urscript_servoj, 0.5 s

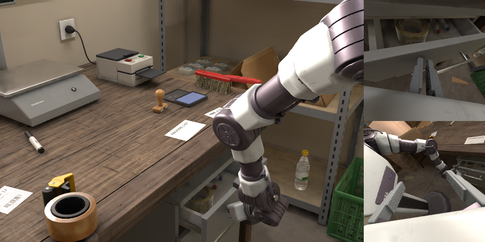R joints 61 57 -28 138 -62 36 -74, 327 -81 612, -16 86 -48, 96 3 -28, 104. L joints 50 18 -142 63 15 -62 -41, 544 236 50, 80 22 -56, 26 -96 0, 9. Torso joints 680. Camera -441 565 827, 89 -16 -42, -18 -98 0
servoj([1.0586, 0.9972, -0.4805, 2.4038, -1.0889, 0.6330, -1.2922]) # right
rq_move(0) # right
servoj([0.8807, 0.3058, -2.4823, 1.0936, 0.2556, -1.0905, -0.7114]) # left
rq_move(232) # left
set_torso([0.680])

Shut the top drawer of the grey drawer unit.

servoj([0.7983, 0.3875, -2.2449, 0.8566, 0.3358, -0.8041, -0.9428]) # left
rq_move(231) # left
